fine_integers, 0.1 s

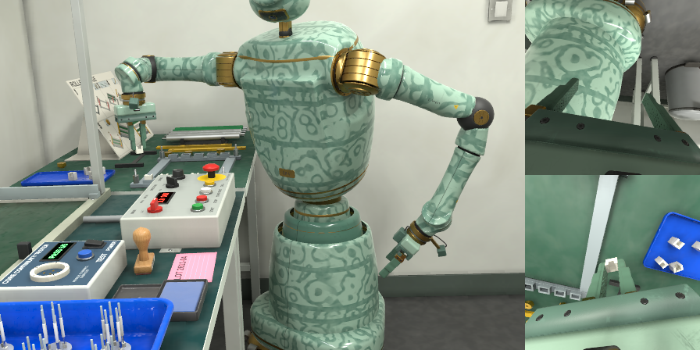R 436 -336 847, 0 0 -100, 93 -36 0, 19. L 28 258 485, 23 -59 -78, 93 37 -1, 110. Base. Camera 1360 1050 1165, -70 -67 -25, -68 73 -4
43620,-33563,84744,-25878,-17813,-7,1893,2783,25821,48490,14178,20977,-5145,11000,0,0,0

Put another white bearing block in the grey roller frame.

43636,-33552,84739,-25901,-17776,-8,995,2784,25816,48491,14178,20979,-5141,11000,68,277,-104
